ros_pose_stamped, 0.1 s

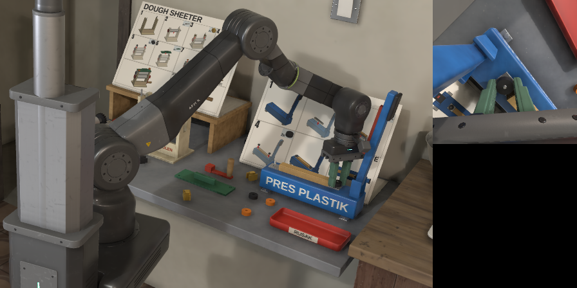R 526 -474 82, 0 1 -100, -68 73 1, 26. Base. Camera -1113 -568 866, 88 24 -40, 30 -95 10
pose: {position: {x: 0.5259, y: -0.4742, z: 0.0824}, orientation: {x: 0.368, y: -0.930, z: -0.003, w: 0.001}}
gripper: {position: 0.0258}
base: {forward: 0.0000, left: 0.0000, turn_left: 0.000}

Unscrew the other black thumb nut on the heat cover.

pose: {position: {x: 0.5261, y: -0.4739, z: 0.0825}, orientation: {x: 0.370, y: -0.929, z: -0.001, w: 0.000}}
gripper: {position: 0.0109}
